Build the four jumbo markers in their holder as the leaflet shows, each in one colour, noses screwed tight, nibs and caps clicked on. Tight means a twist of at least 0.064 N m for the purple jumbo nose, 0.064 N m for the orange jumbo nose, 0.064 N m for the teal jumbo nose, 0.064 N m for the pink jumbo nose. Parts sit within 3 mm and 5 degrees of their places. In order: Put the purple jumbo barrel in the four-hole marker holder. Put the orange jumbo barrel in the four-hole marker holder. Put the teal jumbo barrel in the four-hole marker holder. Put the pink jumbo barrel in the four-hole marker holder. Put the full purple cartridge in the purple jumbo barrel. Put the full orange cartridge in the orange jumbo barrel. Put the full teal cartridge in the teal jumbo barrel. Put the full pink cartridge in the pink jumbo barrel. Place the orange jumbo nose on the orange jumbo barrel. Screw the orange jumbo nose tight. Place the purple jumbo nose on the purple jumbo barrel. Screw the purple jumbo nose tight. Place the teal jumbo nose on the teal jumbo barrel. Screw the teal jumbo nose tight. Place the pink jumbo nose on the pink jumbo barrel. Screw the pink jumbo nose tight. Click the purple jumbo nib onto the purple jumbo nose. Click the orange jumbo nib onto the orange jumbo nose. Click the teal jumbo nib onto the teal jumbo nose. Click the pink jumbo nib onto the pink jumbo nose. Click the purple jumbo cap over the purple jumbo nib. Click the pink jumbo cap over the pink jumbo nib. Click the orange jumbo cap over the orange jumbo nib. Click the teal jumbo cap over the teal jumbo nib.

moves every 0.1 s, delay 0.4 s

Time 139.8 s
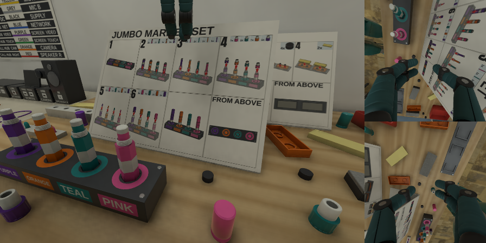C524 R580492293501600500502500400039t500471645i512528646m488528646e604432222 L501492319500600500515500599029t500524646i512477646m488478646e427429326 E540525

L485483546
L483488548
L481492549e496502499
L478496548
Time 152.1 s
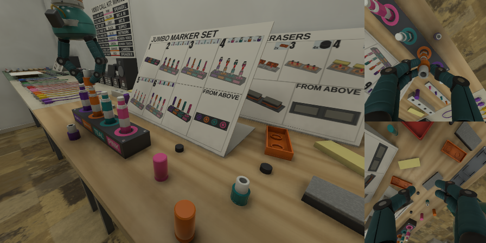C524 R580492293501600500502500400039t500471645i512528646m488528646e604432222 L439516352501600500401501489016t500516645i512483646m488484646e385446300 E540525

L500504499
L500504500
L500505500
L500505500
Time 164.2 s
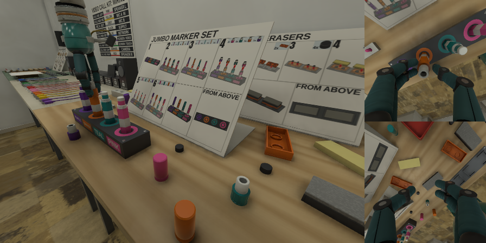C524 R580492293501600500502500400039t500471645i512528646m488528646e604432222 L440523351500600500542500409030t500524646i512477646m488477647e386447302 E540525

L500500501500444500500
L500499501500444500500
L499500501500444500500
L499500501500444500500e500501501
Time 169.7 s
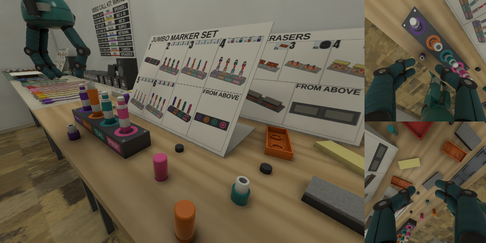C524 R580492293500600500502500400039t500471645i512528646m488528646e604432222 L433511341499600500600501509040t500529646i512472647m488472647e379448290 E540525

L496520495500456500500e499497497
L500521499500457500500e502497503
L504520502500457500500e503497508
L505520503500457500500e504498511
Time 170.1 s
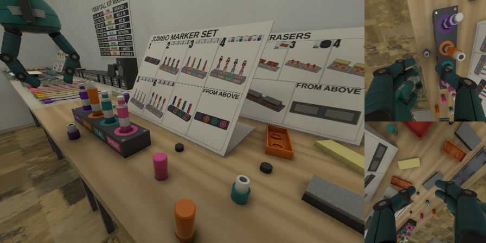C524 R580492293501600500502500400039t500471645i512528646m488528646e604432222 L428515335500600500573500568040t500529646i512472647m488472647e376448282 E540525

L505518505500456500500e505497513
L504519505500456500500e505498513
L504520504500458500500e505499512
L503517503501464500500e504499509
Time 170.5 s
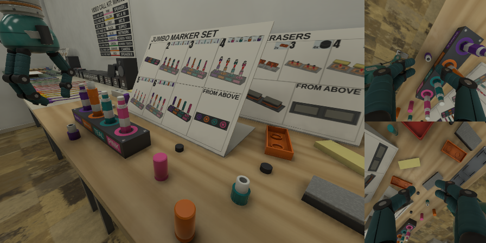C524 R580492293500600500502500400039t500471645i512528646m488528646e604432223 L428524334499600500516500599040t500529646i512472647m488472647e377447283 E540525

L502512501501472500500
L501509500500484499500
L501507500
L500504500500499500500
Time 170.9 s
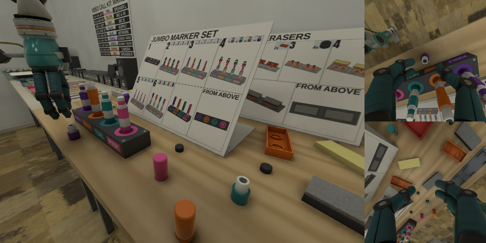C524 R580492293501600500502500400039t500471645i512528646m488528646e604432222 L430532336500600500453500588040t500529646i512472647m488472647e379446289 E540525

hold
hold
hold
hold
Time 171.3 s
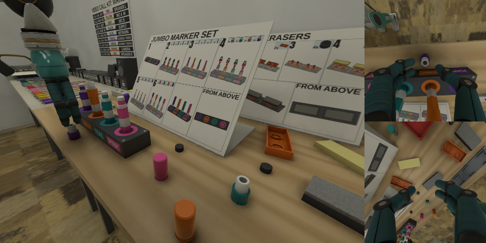C524 R580492293501600500502500400039t500471645i512528646m488528646e604432222 L431537336500600500431500572040t500529646i512472647m488472647e380446291 E540525

L499508500
L499517500
L499520500
L499519501
L499514501
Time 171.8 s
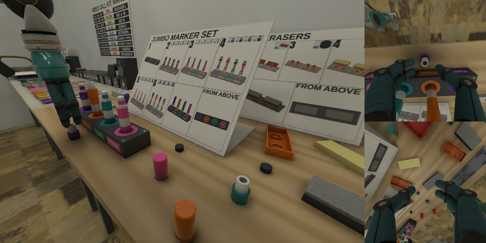C524 R580492293501600500502500400039t500471645i512528646m488528646e604432222 L430537336500600500431500572040t500529646i512472647m488472647e380445292 E540525

L500509500
hold
hold
hold
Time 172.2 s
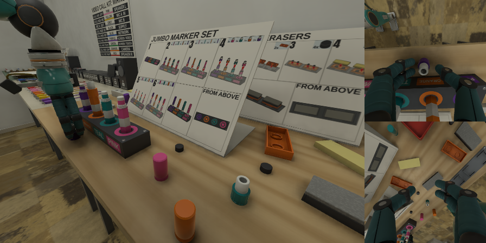C524 R580492293501600500502500400039t500471645i512528646m488528646e604432222 L430546336500600500431500572040t500529646i512472647m488472647e382445296 E540525

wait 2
Lt500491500i500508500m500508500
Lt500488500i500512500m500512500
Lt500488500i500512500m500512500
Lt500495500i500508500m500508500
Lt500496498i500503499m500503499
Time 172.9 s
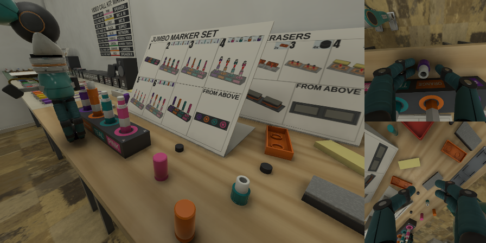C524 R580492293501600500502500400039t500471645i512528646m488528646e604432222 L430547336500600500431500572040t500529646i512472647m488472647e383445297 E540525

Lt500491496i500506497m500505497
Lt500486494i500509496m500508496
hold
L500497500m500508497
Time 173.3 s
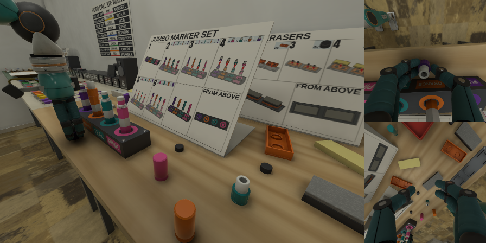C524 R580492293501600500502500400039t500471645i512528646m488528646e604432222 L430547336500600500431500572019t500518646i512482647m488483647e383445297 E540525

L500492500i500509497
L498485499500495500500e493502488
L493478497500487500500e489502480
L488470499500478500500e488500475
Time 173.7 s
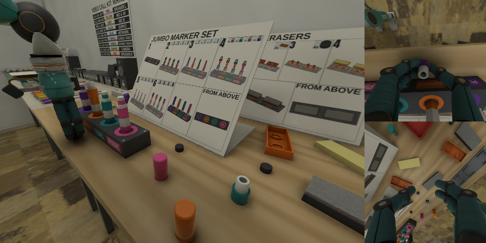C524 R580492293501600500502500400039t500471645i512528646m488528646e604432222 L430547336500600500431500572016t500516645i512483646m488483646e383445297 E540525

L483462503500471500500e489500473
L483459510500467500500e492500480
L487460518500466500500e497499493
L493464527499466500500e503498508
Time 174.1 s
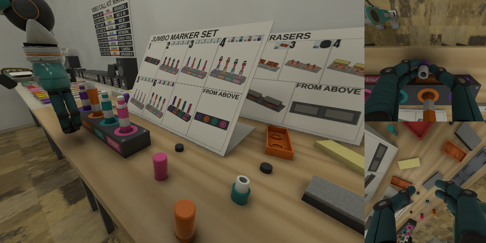C524 R580492293501600500502500400039t500471645i512528646m488528646e604432222 L429541336500600500424500565016t500516645i512483646m488483646e380446292 E540525

L499470534499466500500e509498520
L506476539500466501500e514498529
L511482542500466501500e517497534
L511490536500472500500e517498531
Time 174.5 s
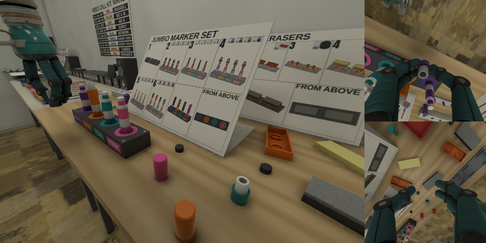C524 R580492293501600500502500400039t500471645i512528646m488528646e604432222 L422524340500600501403500523016t500516645i512483646m488483646e377446283 E540525

L508499524501481500500
L504506513501489500500
L501507505501494500500
L499507501
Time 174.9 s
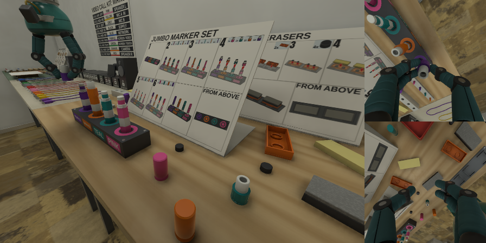C524 R580492293501600500502500400039t500471645i512528646m488528646e604432222 L424512356500600500404500472016t500516645i512483646m488483646e382444295 E540525

L499506500
L500504500500500500500
hold
hold
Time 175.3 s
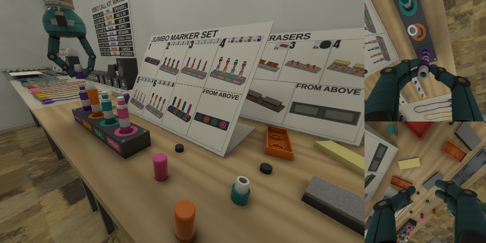C524 R580492293501600500502500400039t500471645i512528646m488528646e604432222 L426514363500600500412500453016t500516645i512483646m488483646e386444301 E540525

hold
hold
hold
L499501499
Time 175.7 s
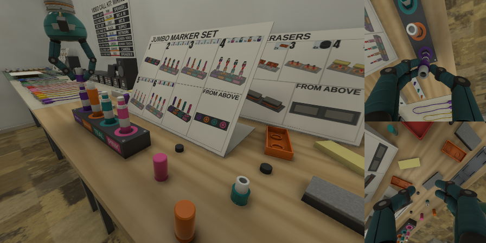C524 R580492293501600500502500400039t500471645i512528646m488528646e604432222 L426515363500600500412500452016t500516645i512483646m488483646e386444301 E540525

L497501499500500499500
L497502499499500498500
L498503499499500498500
L498504499
L499504499500500499500
L500504500
L500505500
